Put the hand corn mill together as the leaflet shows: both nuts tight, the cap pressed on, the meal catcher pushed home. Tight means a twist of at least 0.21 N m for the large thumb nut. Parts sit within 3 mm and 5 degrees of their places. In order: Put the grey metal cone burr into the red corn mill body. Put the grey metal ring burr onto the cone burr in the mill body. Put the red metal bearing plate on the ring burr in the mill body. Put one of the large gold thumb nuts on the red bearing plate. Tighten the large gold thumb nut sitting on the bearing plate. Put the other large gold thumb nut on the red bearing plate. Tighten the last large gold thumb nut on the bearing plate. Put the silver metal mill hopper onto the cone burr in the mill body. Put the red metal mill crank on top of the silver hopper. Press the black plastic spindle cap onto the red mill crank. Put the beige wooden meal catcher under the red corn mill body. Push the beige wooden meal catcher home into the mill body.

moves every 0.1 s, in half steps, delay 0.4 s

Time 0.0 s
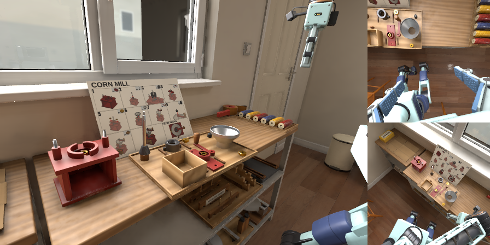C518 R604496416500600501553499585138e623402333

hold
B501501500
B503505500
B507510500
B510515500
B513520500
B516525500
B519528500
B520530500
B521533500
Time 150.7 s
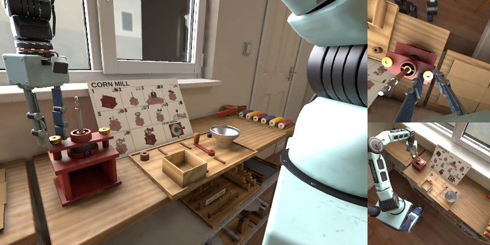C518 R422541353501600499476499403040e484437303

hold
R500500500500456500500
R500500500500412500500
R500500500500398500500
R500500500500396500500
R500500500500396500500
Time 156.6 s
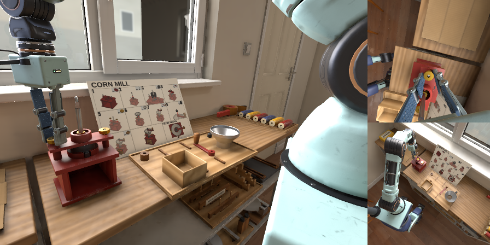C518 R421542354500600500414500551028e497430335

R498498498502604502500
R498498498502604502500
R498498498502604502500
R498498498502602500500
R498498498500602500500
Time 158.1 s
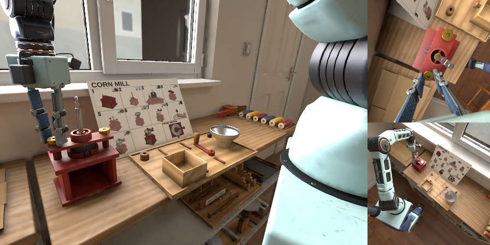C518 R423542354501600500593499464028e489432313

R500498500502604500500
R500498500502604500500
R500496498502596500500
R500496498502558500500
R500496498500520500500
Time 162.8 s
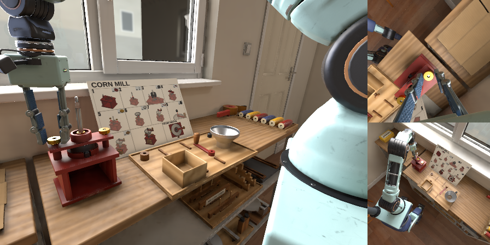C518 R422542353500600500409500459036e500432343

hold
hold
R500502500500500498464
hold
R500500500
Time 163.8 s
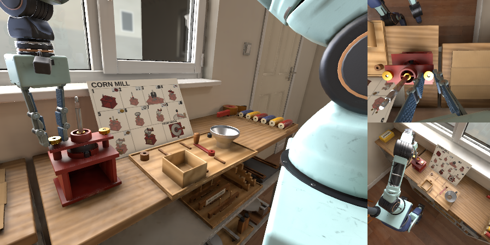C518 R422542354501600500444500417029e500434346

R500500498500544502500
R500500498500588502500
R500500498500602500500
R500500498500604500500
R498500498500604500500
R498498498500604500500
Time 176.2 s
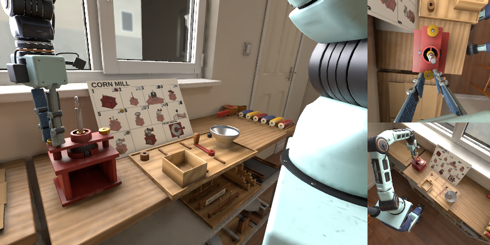C518 R423542354501600500588499452028e488432312

hold
R501500504
hold
hold
R501500504500502500515
R501500504500502500509
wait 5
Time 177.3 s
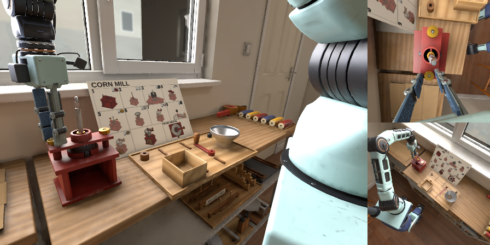C518 R423542355501600500587499451045e488432312

hold
hold
hold
R500500498
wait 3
R500482500
R500460500
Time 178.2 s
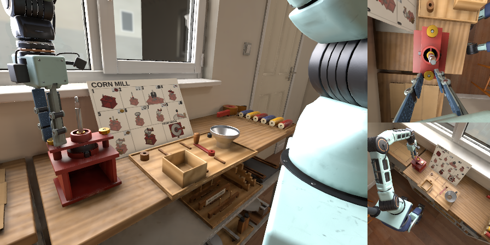C518 R423542354501600500587499451037e488432312

R500438498
R502426498
R502412502
R505408505500500500505
R507412507500498500500
R516424512500496498513
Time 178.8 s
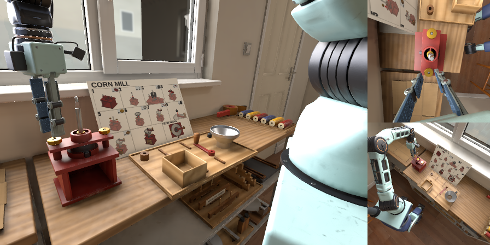C518 R423532354501600500587499451037e492428311

R541454530500490498500
R566484546500484500511
R578498554500480500500
R578500554500480500511
R578504554500480498500
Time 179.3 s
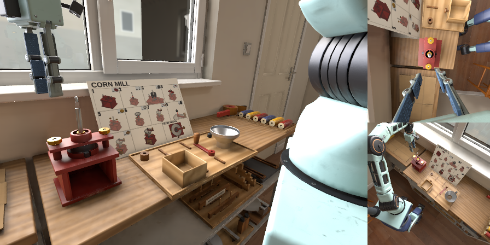C518 R426509356501600501589500454050e500421312

R580508554500482498506
R579518552500482500500
R581526552500482500505
R581530552500484498500
R579530550500484498505
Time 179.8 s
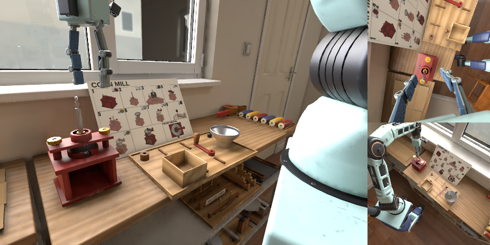C518 R445508370501600500595500469072e510415316

R581530550502484500500
R581528550502484500504
R581528548500484498500
R578530546500484498505e507502519
R581530550502484500500
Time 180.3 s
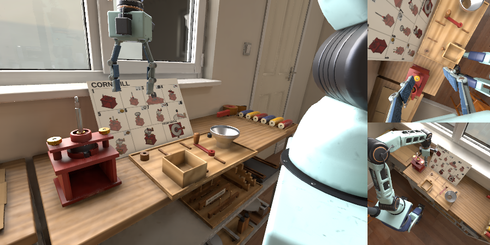C518 R469516385500600500599500487091e520411323

R583530549502484500505
R583530551500482500500
R579530552500482498505
R579528552502484498500
R579526550502484500505
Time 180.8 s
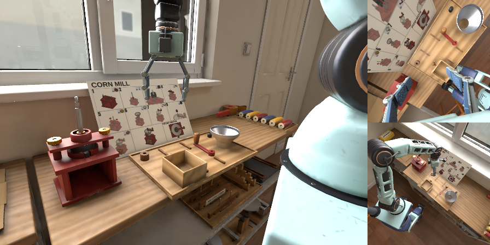C518 R489523397500600501600500501104e523411328

R581526550500484500500
R581526550500484500505
R581528548502484500500
R582528543502484498505
R582528545502482498500
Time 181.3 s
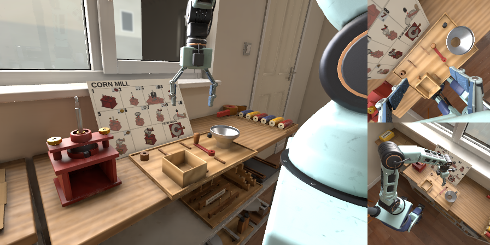C518 R514532413500600500598500519122e526415341

R576530546502484500500
R565540540502488500500
R552552532500492500500
R532556525
R519554517
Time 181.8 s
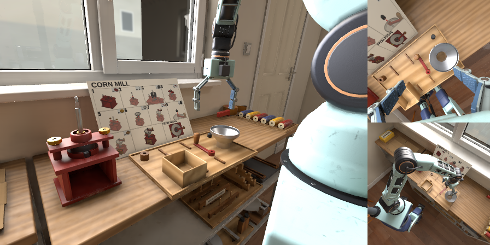C518 R536540426500600500594499535135e532420355

R512542510
R507530507
R503514504
R500504502
R500500500
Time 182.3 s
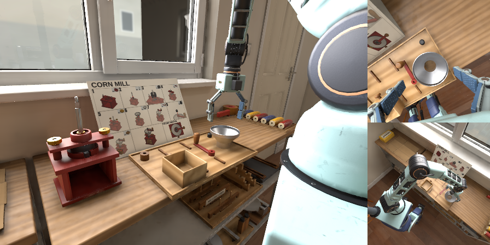C518 R547554433500600500592500540135e535429366

hold
hold
R500508500
R498518500
R498528500
R500532500
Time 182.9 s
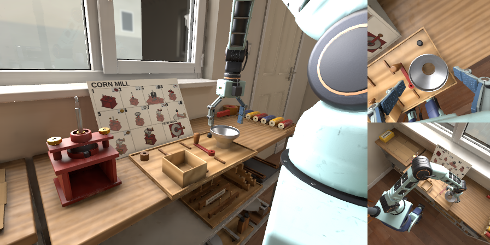C518 R547557434500600501592500539135e535430368

R500532500
R498526500
R500520500
R502514502502500500500
hold
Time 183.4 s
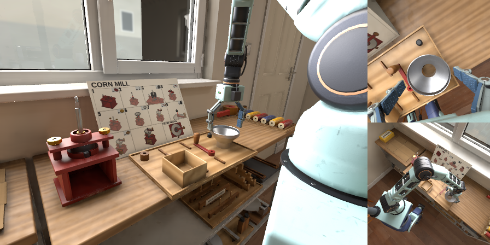C518 R547562434500600500592500540135e535432370

R500502500
hold
R500500500500500500460
R500500500500500500460
R500500500500500500460
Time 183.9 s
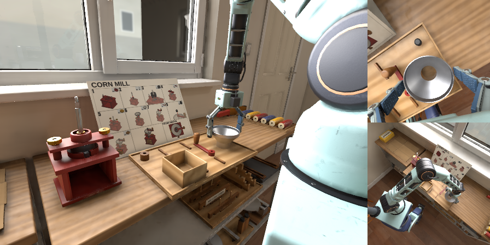C518 R547567434500600501592499539135e535435372

R500500500500500500460
R500500500500500500490
R500500500500500500490
R500500500500500500490
hold
hold
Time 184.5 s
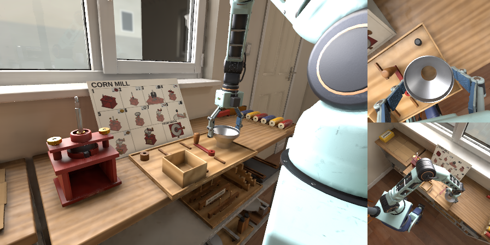C518 R547567434500600501592499539122e535435372

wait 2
R500498500
R500494500
R500484500
R500474500
R500460500e491482481
R500446498
R495438497
R493436495
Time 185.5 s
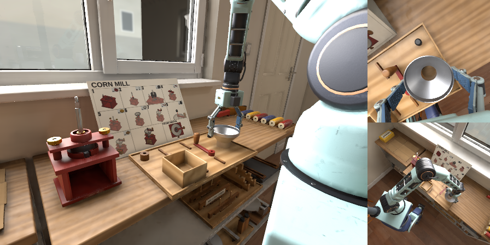C518 R547565434500600501592499540122e535433371

R482442491
R471452482500498498500
R460462476500496498500
R451464471498494500500
R448466468
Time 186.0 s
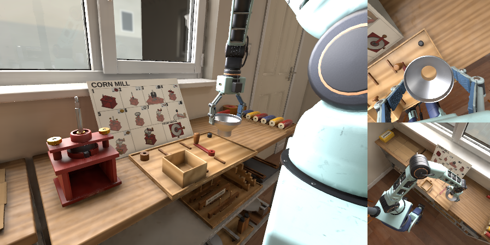C518 R546550433500600502592499539122e534425362

R446468468500496500500
R446470466500494500500
R446472466
R446472466498496500500
R446472466498494500500
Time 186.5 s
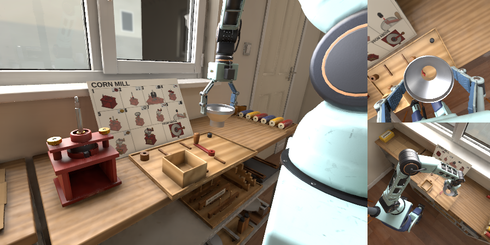C518 R533539426501600501591499543122e530418352

R444472469500494500500
R442470469500496502500
R442470467498496500500
R444472467498494500500
R442470465500494500500
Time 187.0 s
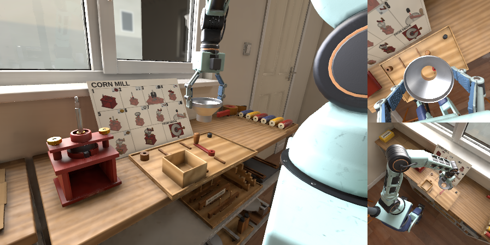C518 R518532417501600501588499547122e528414342

R444468465500496500500
R444468465500496502500
R446472466498494502500
R446472466498494500500
R446470466500496500500
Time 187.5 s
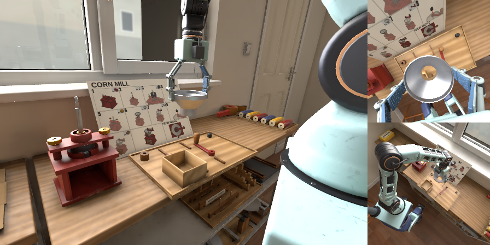C518 R504525409501600501586499551122e528411335

R448470466500496500500
R446470466500494500500
R446472466498494500500
R446470466498496500500
R448470468500496500500
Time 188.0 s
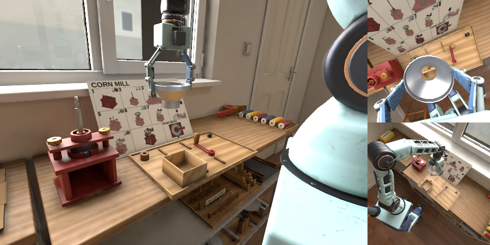C518 R487516398500600501584499555122e528409328

R446472468500494502500
R447472470
R447470470500496500500
R446472466500494500500
R446472464500494500500
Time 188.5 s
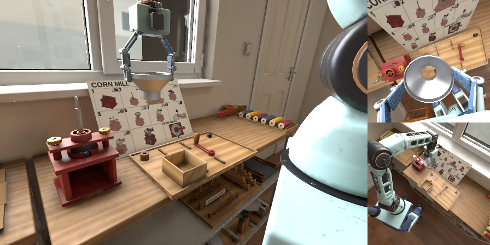C518 R474508390501600501581499558122e526409325

R444478465
R439488463498496500500
R437496462498494500500
R439502463
R444502465500496502500
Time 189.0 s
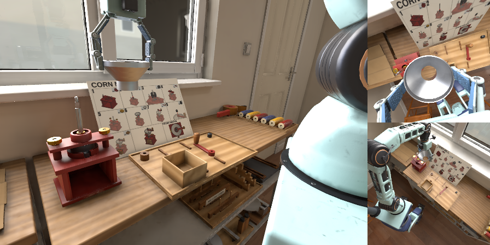C518 R459501381501600501579499562122e522410323

R446502466500496502500
R455502471
R466504477500498500500
R475502482
R482500489500498502500
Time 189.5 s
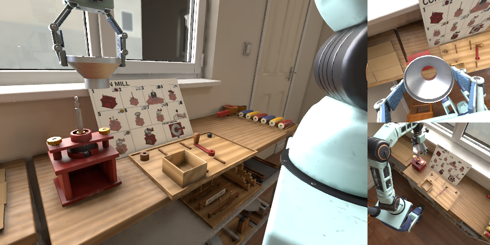C518 R443500371501600501576499565122e514414322

R489500496
hold
hold
R502498500
hold
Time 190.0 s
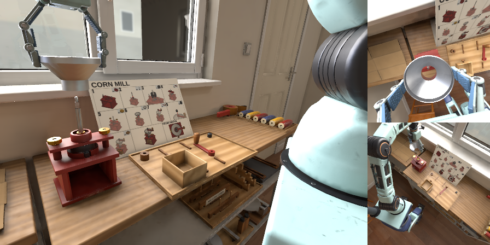C518 R434500365500600501575499566122e509416321

hold
R500508500
R502520500
R502530500
R502536500
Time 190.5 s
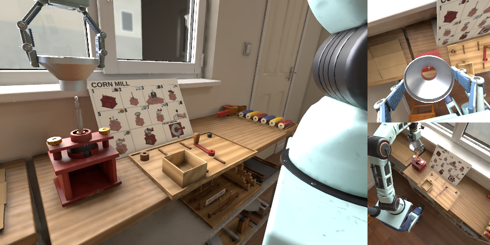C518 R433501365500600501575499567122e509416321

R502542500e489508496
R500544500
R500546500
R502548500
R502546500
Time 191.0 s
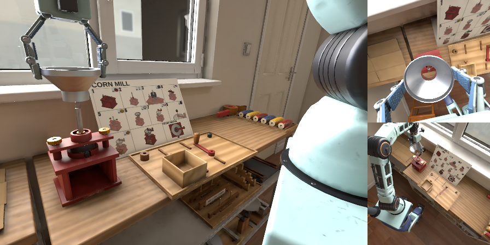C518 R434509365500600501575499567122e507418321

R500538500
R500532500
R500526500
R502516500
R500510500
